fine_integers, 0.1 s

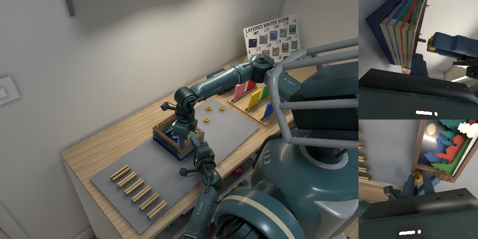R 455 -24 917, -1 0 -100, 40 -92 0, 23. L 444 -74 894, 85 -52 -6, 5 -3 100, 0. Base. Camera 9 515 1694, 48 -55 -69, -73 -68 3
45487,-2438,91698,-30720,-6447,111,2295,44407,-7354,89379,14687,8265,7841,0,0,0,0

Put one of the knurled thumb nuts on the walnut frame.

45580,-2396,91450,-30716,-6450,124,0,44405,-7350,88797,14843,8350,7789,50,0,-1,0
